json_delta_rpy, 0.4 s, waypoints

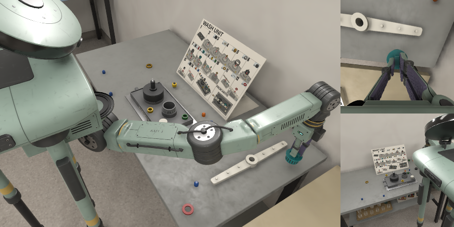R 802 -349 86, 0 0 -100, 99 12 0, 11. Base. Camera 134 -634 824, 36 63 -69, 87 -50 0

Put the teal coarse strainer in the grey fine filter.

{"arm": {"position": {"x": -67.8, "y": 116.3, "z": 30.8}, "rotation": {"roll": 0.2, "pitch": -0.1, "yaw": -2.0}, "grip": 0.05}, "base": {"forward": -0.2, "left": 0.3, "turn_left": 0.0}}
